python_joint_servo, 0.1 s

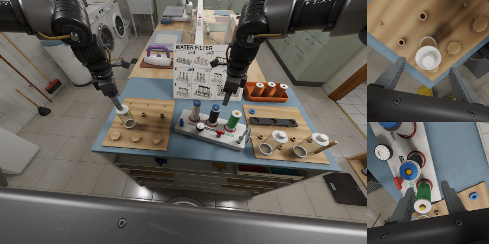R joints 116 15 -117 92 -69 25 -88, 555 -141 1072, 0 0 -100, 96 -28 0, 47. L joints 121 40 -122 108 -72 19 94, 507 319 1071, 0 -1 -100, -87 -50 0, 77. Torso joints 778. Camera 123 7 1465, 59 5 -80, 9 -100 0
right.servo_j([2.027, 0.254, -2.050, 1.607, -1.199, 0.432, -1.535])
right.gripper.move(0.047)
left.servo_j([2.115, 0.702, -2.129, 1.880, -1.264, 0.334, 1.636])
left.gripper.move(0.077)
torso.move(0.778)

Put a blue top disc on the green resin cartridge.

right.servo_j([2.026, 0.308, -2.110, 1.523, -1.202, 0.453, -1.655])
left.servo_j([2.116, 0.703, -2.129, 1.881, -1.265, 0.333, 1.636])
